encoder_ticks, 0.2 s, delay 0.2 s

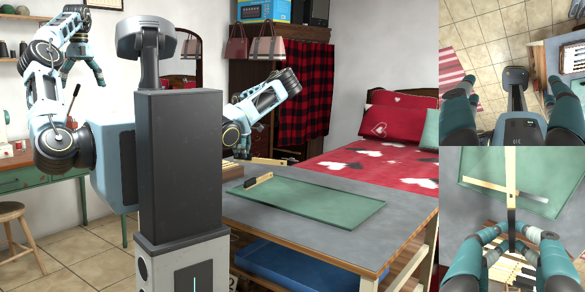R joints 14 120 -30 102 -63 72 51, 357 -532 126, 0 -1 -100, -58 82 -1, 5, tips 19 -11 130, 19 11 131, -19 11 130, -19 -11 131. L joints 139 2 -111 42 -44 115 -49, 475 60 429, 0 0 -100, 0 -100 0, 112, tips 19 66 131, 19 -66 131, -19 -66 131, -19 66 131. Torso joints 614. Base. Camera -874 406 520, 81 -54 -23, -56 -83 0
2202,3417,1707,3203,1330,2865,2623,5,19,-11,130,19,11,131,-19,11,130,-19,-11,131,3629,2075,788,2523,1550,3358,1488,112,19,66,131,19,-66,131,-19,-66,131,-19,66,131,614,0,0,2048

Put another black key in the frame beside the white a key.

2110,3357,1862,3213,1280,2907,2504,0,19,-1,126,19,-8,122,-19,-7,122,-19,7,122,3629,2075,788,2523,1550,3358,1489,112,19,66,131,19,-66,131,-19,-66,131,-19,66,131,614,0,0,2048
